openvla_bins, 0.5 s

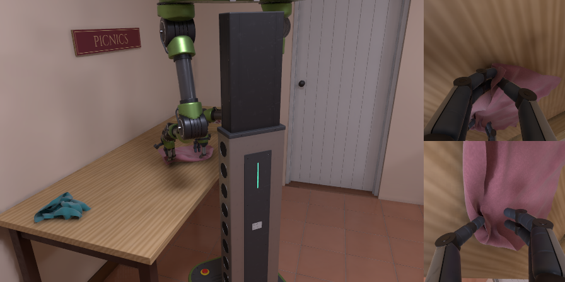R -73 70 1832, -19 73 65, -39 -67 63, 33, tips 0 -25 145, 12 24 146, -12 24 146. L -234 95 1754, -2 81 58, -56 -49 66, 0, tips 0 5 146, 12 -4 147, -12 -6 148. Base. Camera 726, -3 -94 -34

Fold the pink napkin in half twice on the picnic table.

127 134 133 103 131 117 67 128 128 129 128 128 128 128 128 128 128 128 128 128 128 128 0 128 128 128 128 128 128 128 128 128 128 128 128
